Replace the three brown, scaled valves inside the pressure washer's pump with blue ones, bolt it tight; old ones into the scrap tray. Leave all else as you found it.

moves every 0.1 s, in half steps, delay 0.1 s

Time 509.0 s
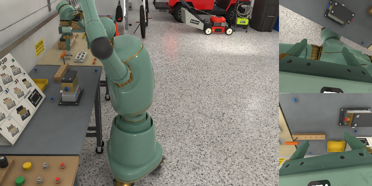C530 R398623596501600500524500403110e395588665 L441598538500600501475499597110e466583483

hold
L502498502
L502494502
Re498494502 L502488502e509486502
R502500500e499490504 L504482501e511480502
Re499488504 L504476499e513476502
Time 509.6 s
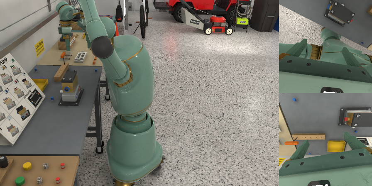C530 R398623596501600500525500403110e395588665 L441597538500600501475499597110e467581483

R500502502e499488504 L502474500e515472503
Re499486504 L502470500e517466505
Re501484504 L502466502e520462506
R502500500e501482504 L502462502500500502500e520458506
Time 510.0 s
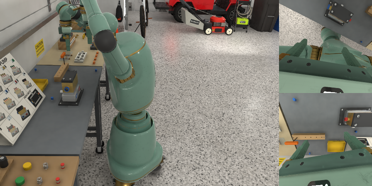C530 R398623596501600500525500403110e395585666 L442591538500600501475499597110e470575484

Re501480504 L502460500e520456506
Re503480506 L502458500e520454506
Re503480504 L500456500e518452511
Re503480504 L500456500e523450512
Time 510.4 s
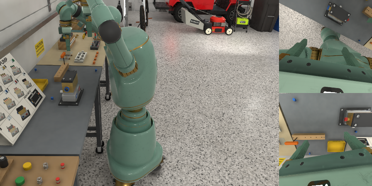C530 R398623596501600500524500403110e396580667 L442582538500600501475499597110e475565486

Re503480504 L500458502e529448513
Re503480504 L500460502e527448513
Re503480504 L502460502e522452510
Re503480504 L507460503498500502500e520454506
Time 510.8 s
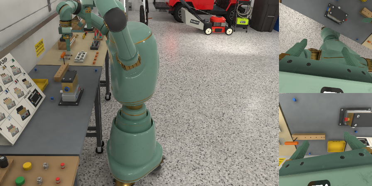C530 R398623596501600500525500403110e396576667 L442573538500600501475499597110e480554488

R502498502e503480504 L513460504499500504500e519458505
Re505482503 L515462503e519464503
Re502484502 L515466503498500502500e515470503
R500498500e502488502 L513470504498500502500e513474504
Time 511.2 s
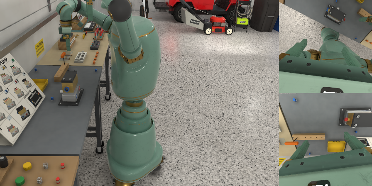C530 R398623596501600500525500403110e397571668 L444564539498600501475499597110e484545490

R500496500e502490500 L509476502500500502500e511480502
Re502492500 L507482503500500502500e508486500
L506490501
hold
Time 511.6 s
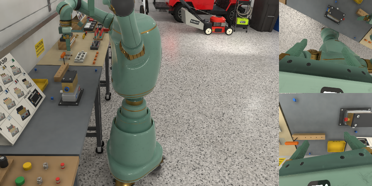C530 R398623596501600500524500403110e397569668 L446559539496600500475499597110e487540490

hold
hold
hold
hold
R501498504 B500501500
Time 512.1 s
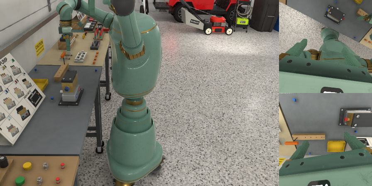C530 R398623596501600500525500403110e397569668 L446559539496600500475499597110e487540490

R500498508 B501503500
R500498512 B501506500
R501500514 B501508500
R501500518 B502509500
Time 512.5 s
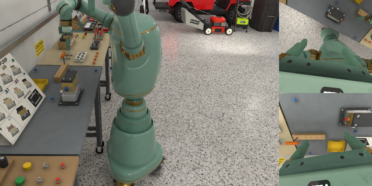C530 R398623596501600500524500403110e398569668 L446559538496600500475499597110e487540489

R500498522 B502510500
R497498525 B502512500
R499498527 B503513500
R501498528 B503514500
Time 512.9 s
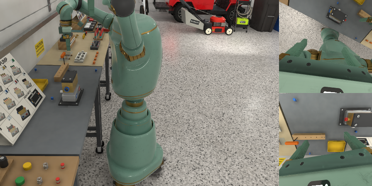C530 R398623596501600500525500403110e399569668 L447559534496600500475499597110e487540484

R500500531 L500498500 B503515500
R500500533 B503516500
R498498531 B503516500
R500498531 B503515500
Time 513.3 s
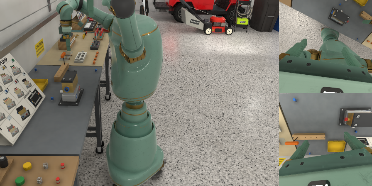C530 R398623596501600500525500403110e401570668 L447558527496600500475499597110e488540478

R500500531 B503514500
R499500529 B503514500
R499498527 B503513500
R500498522 B502512500
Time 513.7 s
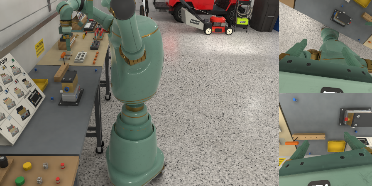C530 R398623596501600500525500403110e404571668 L447558520496600500475499597110e488540471

R500500520 B502510500
R501500518 B502508500
R499500516 B501507500
R500498510 B501505500
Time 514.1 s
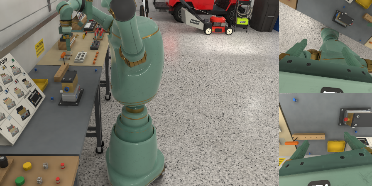C530 R398623596501600500525500403110e406572668 L448558516496600500475499597110e488540467

R501498504 B501503500
hold
R500500502
hold
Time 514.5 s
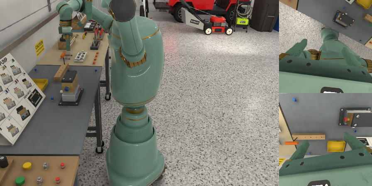C530 R398623596501600500524500403110e406572667 L448558514496600500475499597110e488540465

hold
hold
R499502504500504500460 L500504498
R496504511500510500460 L497512496e488512488
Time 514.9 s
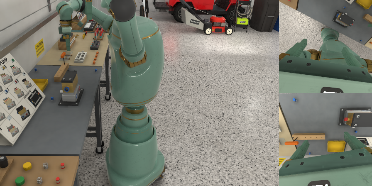C530 R398623596501600500524500403110e406572668 L448559514496600500475499597110e488540465

R492506520500520500460 L497522493e480522479
R486508525500526500481 L495530487e483524477
R484510532500530500500 L493534485
R484512534500532500500 L493534485500498498500
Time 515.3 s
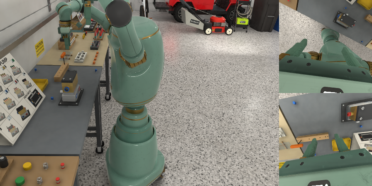C530 R396624600501600500508500400055e408574671 L446564512496600500475499597110e485544461

R486512533500532500500 L493534485
R486510533500532500500 L491534485
R486510533500532502500 L491534485
R486510533502532502500 L493534485500498500500
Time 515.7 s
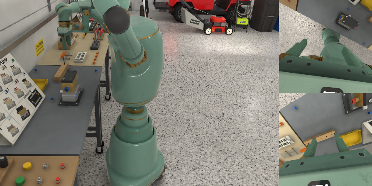C530 R392627608501600499483499401055e411577677 L444572508497600500474499597110e484549457

R486510533502532500500 L493534485
R486510531500532500500 L493536483
R486510531500532500500 L493536483
R486510533500532500500 L495534485502498498500
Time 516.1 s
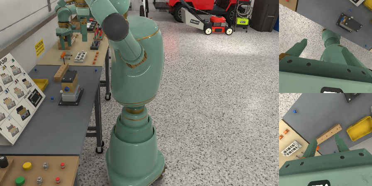C530 R389629615501600499460500408055e414580682 L443580505497600500473499596110e483554452

R486510533500532500500 L495534487
R486512531500532500500 L493536485
R484512532502532502500 L493538485
R484512534502532502500 L493536485
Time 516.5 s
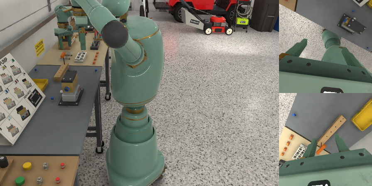C530 R386632622501600499438500421055e417583686 L441588502498600501472499596110e483559449

R486510533500530500500 L493534483
R486510533500530500500 L493534483500498500500
R486510533500532500500 L493534483
R486508533500532500500 L493534483
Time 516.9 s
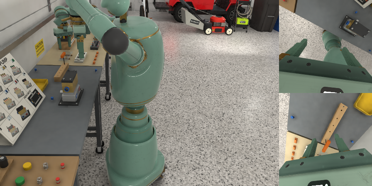C530 R382635630501600499421500438055e420586690 L439596498498600501471499596110e483564446

R484508534500532500500 L495534483500500498500
R484508532500532502500 L495534483
R486510531502532502500 L493536485
R486510531502532500500 L493534485500498500500
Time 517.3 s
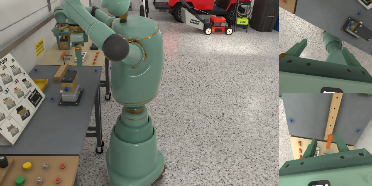C530 R378637637500600499409500460055e423589693 L438604494499600501471499596110e484569443

R484512532500532500500 L493534483
R484512534500532500500 L493536483e509512494
R484510534500530500500 L493536485e509508496
R485508529500528502500 L493530487500498500500e503512495
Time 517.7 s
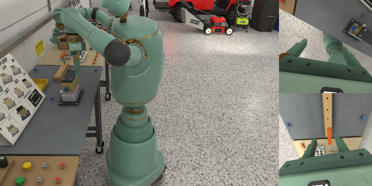C530 R375639644501600499401500483055e426591695 L436612491500600501470499596110e485573441

R490506522500522502500 L494522491
R494504513500514500500 L497514493
L499506496
hold
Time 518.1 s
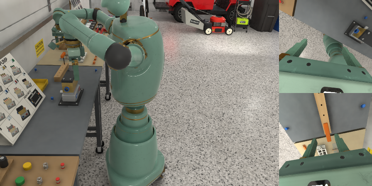C530 R373641648500600499400500498055e427592696 L434617489500600501470499595110e486575440

R500500500
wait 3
R502498500
hold
hold
R502500500500506500540
R502502500500512500540
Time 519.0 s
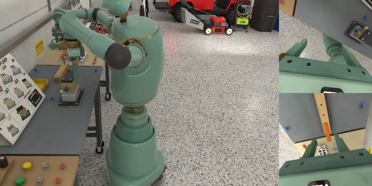C530 R373641648500600499400500497055e427592696 L434617489500600501470499595110e486576440

R500506500500518500537
R498508502502526500500
R498510502502532500500
R500510500500532500500
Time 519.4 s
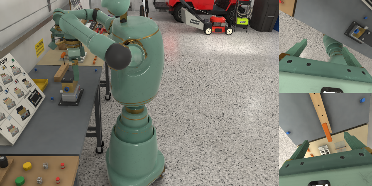C530 R373642648500600500401500511109e427593696 L434617489500600501470499595110e486576440

R500512500500532500500
R500512502500534500500
R498510500500534502500
R500510500500532500500
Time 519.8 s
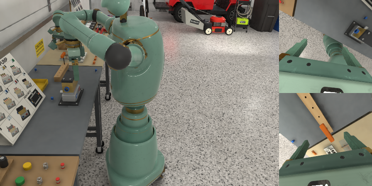C530 R372645648500600500407500536109e426594696 L434617489500600501470499595110e486576440

R500508500500532500500
R500508500502534500500
R500510502502532500500
R500510502500532500500
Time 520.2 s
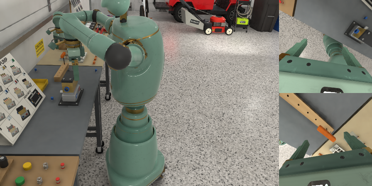C530 R372647648500600500419500559109e426595695 L434617489500600501470499595110e486576440

R500510500500532500500
R498512500500532500500
R498510500500534500500
R500510500500534500500
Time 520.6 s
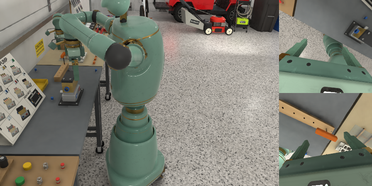C530 R372650649501600501436500577109e426596695 L434617489500600501470499595110e486576440

R500510500500532500500e500496502
R500512502502532500500
R498510502502532500500
R500510500500532500500
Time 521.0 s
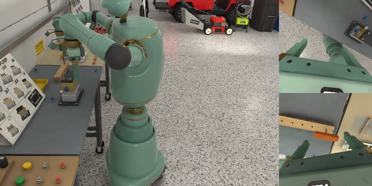C530 R371652649501600501458500591109e425596695 L434617489500600501470499595110e486576440

R500510500500534502500
R500512500500534502500
R500514500500532500500
R500516502500530500500
